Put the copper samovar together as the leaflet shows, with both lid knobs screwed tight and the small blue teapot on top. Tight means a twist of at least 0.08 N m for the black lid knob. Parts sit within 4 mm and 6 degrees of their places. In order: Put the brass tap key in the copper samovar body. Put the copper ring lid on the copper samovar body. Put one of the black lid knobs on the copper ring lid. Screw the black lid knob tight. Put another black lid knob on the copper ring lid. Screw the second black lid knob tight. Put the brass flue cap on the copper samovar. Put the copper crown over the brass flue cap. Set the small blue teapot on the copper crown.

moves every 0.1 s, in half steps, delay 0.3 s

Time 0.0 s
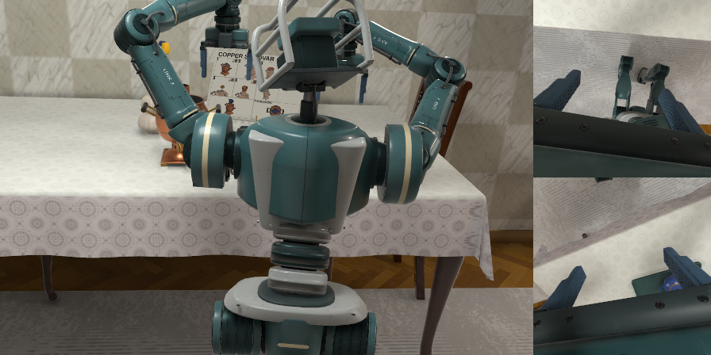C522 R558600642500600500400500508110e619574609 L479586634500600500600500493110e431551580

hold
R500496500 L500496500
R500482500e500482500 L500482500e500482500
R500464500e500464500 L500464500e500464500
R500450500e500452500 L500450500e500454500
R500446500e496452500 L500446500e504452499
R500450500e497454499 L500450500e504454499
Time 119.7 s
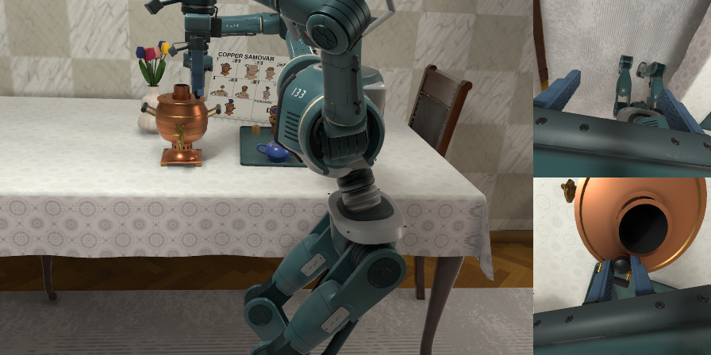C522 R451618714500600499444501583025e526559717 L471566528500600500491500600110e532530489

R500500500500556500500
R500500500500556500500
R498500501500556500500
R498500501500556500500
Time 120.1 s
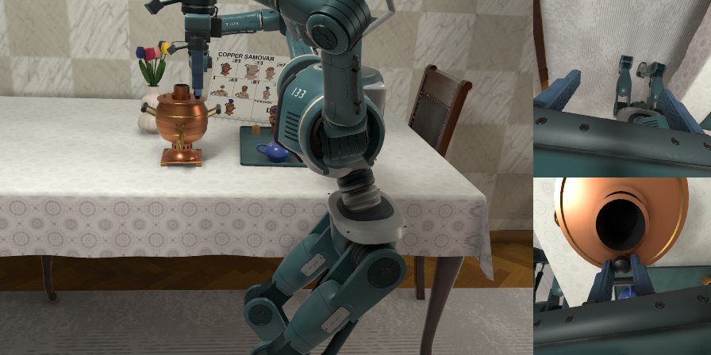C522 R451618714500600500482500598025e526555715 L471566528500600500491500600110e532530489

R498500501500556500500
R499500503500556500500
R501500502500552500500
R500500500500534500500
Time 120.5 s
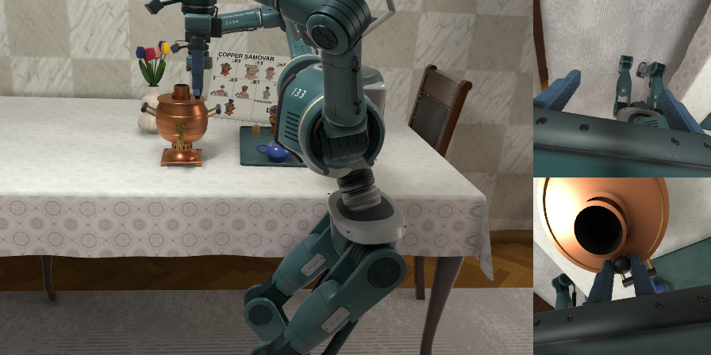C522 R451618714500600499522501598025e526552713 L471566528500600500491500600110e532530489

hold
hold
hold
R500500500500500500505
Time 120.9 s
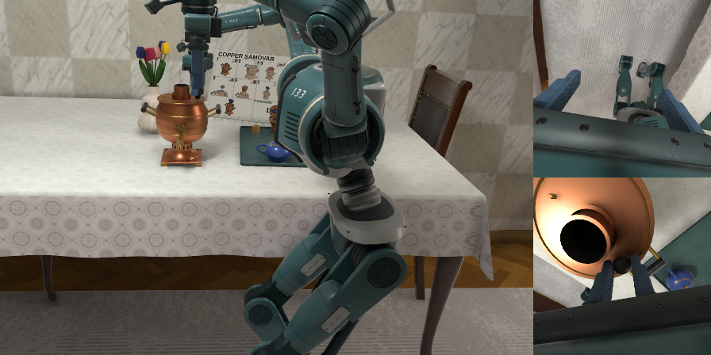C522 R452618714500600499550501587025e525549711 L471566528500600500491500600110e532530489

hold
hold
hold
R500500500500476500500
R500500500500432500500
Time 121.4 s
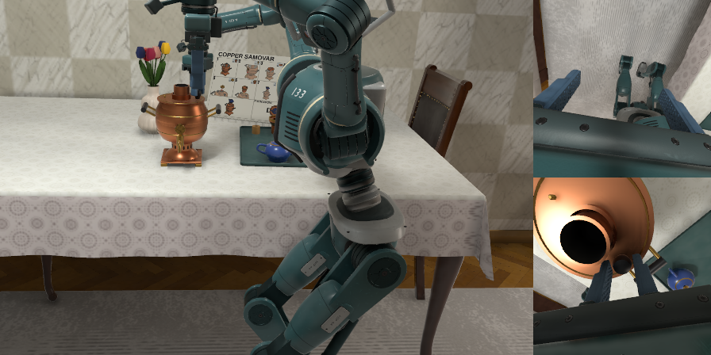C522 R451618714500600499550501586030e525549711 L471566528500600500491500600110e532530489

R500500500500398500500e505526518
R501500502500388500500
R501500502500386500500
R498500501500386500500
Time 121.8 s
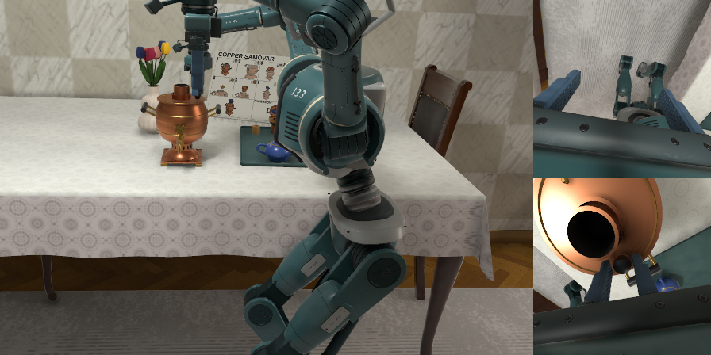C522 R451618714500600499522501598030e526550712 L471566528500600500491500600110e532530489

R498502501500410500500
R500502500500454500500
R500500500
hold
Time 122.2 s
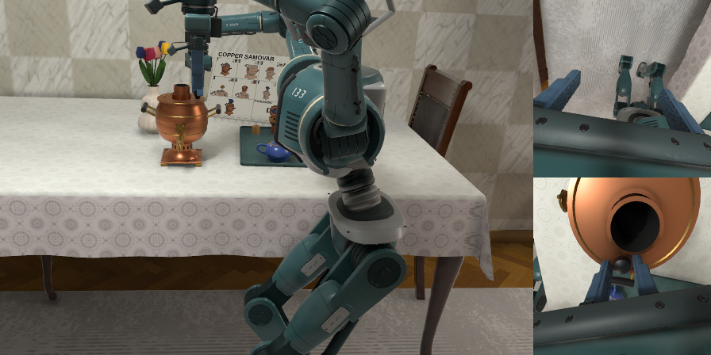C522 R451618714500600500445501583030e526557716 L471566528500600500491500600110e532530489

R500500500500502500497
hold
R500500500500500500497
hold
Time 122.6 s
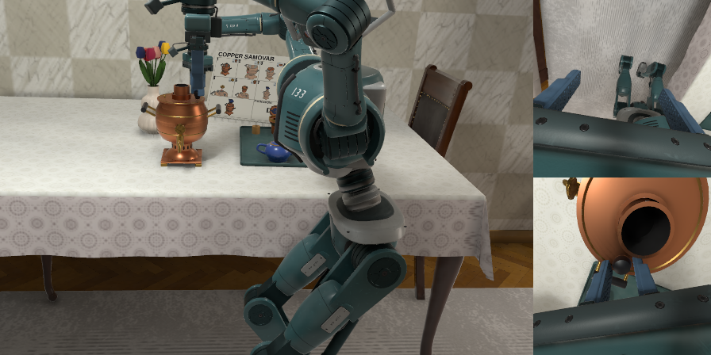C522 R451618714500600499435501576030e526559717 L471566528500600500491500600110e532530489

R500500500500500500497
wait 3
R500500500500524500500
R500500500500546500500
R500500500500556500500
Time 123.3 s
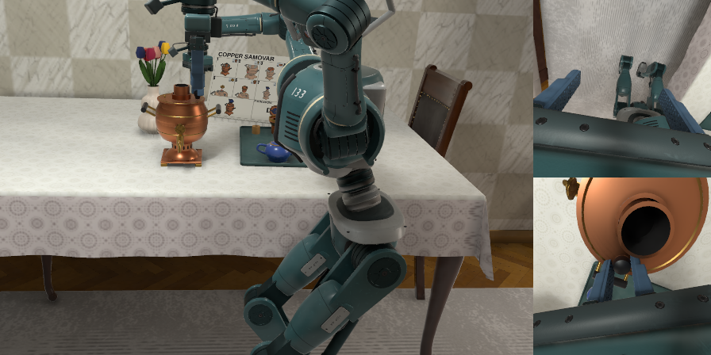C522 R451618714500600499436501577025e526559717 L471566528500600500491500600110e532530489

R500500500500556500500
R500500500500556500500
R499500498500556500500
R500500500500556500500
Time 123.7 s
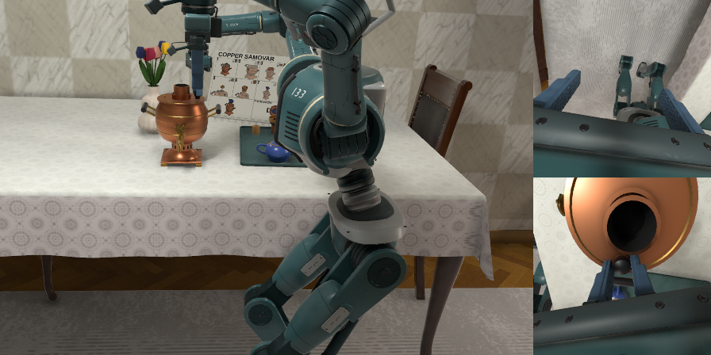C522 R451618714500600499462501592025e526557716 L471566528500600500491500600110e532530489

R500500500500556500500
R499500503500558500500
R499500503500558500500
R499500503500556500500
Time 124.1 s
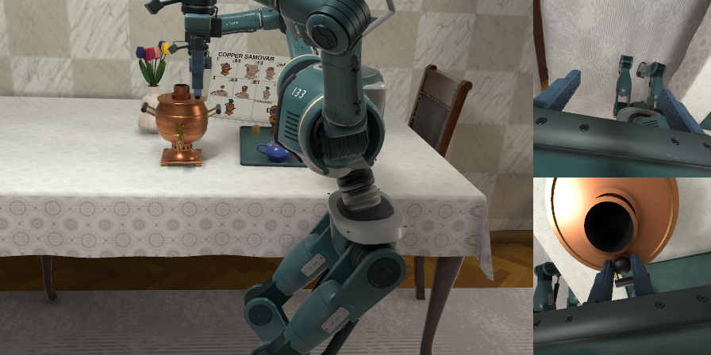C522 R451618714500600499501501600025e526554714 L471566528500600500491500600110e532530489

R500500500500552500500
R500500500500534500500
hold
hold
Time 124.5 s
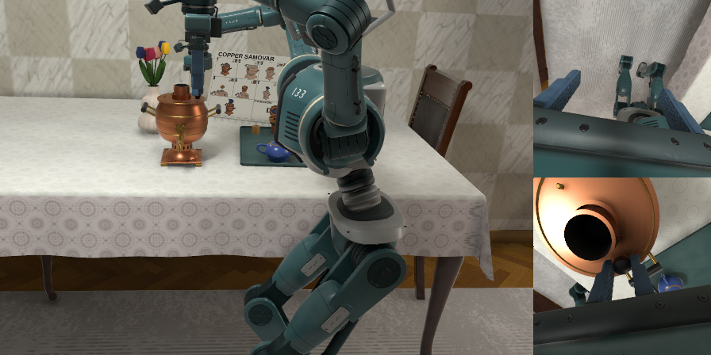C522 R451618714500600499541501591025e525550712 L471566528500600500491500600110e532530489

R500500500500500500505
hold
hold
hold
